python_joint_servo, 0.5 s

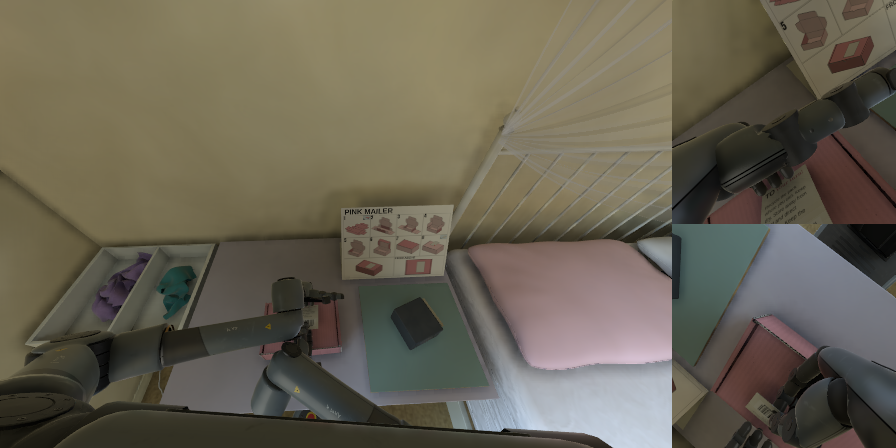R joints -4 -1 -64 92 137 77 61, 339 106 891, 98 2 -22, -21 -15 -97, 0, tips 19 39 123, 24 52 121, 6 50 118, -14 62 121. L joints 20 48 -71 113 12 -67 87, 404 107 879, -26 -10 -96, -95 -12 27, 39, tips 125 -14 39, 26 -69 125, 6 -69 125, -15 -70 121. Torso joints 843. Base. Head 3 48. Camera 129 5 1596, 67 3 -74, 5 -100 0
right.servo_j([-0.077, -0.011, -1.123, 1.604, 2.392, 1.344, 1.065])
right.gripper.move(0.000)
right.move_thumb(0.019, 0.039, 0.123)
right.move_index(0.024, 0.052, 0.121)
right.move_middle(0.006, 0.050, 0.118)
right.move_ring(-0.014, 0.062, 0.121)
left.servo_j([0.342, 0.838, -1.238, 1.973, 0.213, -1.171, 1.515])
left.gripper.move(0.039)
left.move_thumb(0.125, -0.014, 0.039)
left.move_index(0.026, -0.069, 0.125)
left.move_middle(0.006, -0.069, 0.125)
left.move_ring(-0.015, -0.070, 0.121)
torso.move(0.843)
base.move(0.000, 0.000, 0.000)
head.move(0.052, 0.839)

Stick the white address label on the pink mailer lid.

right.move_thumb(0.020, 0.049, 0.119)
right.move_index(0.024, 0.048, 0.118)
right.move_middle(0.006, 0.047, 0.116)
right.move_ring(-0.014, 0.063, 0.121)
left.servo_j([0.338, 0.825, -1.239, 1.945, 0.216, -1.148, 1.511])
left.move_index(0.025, -0.069, 0.125)
head.move(0.055, 0.838)
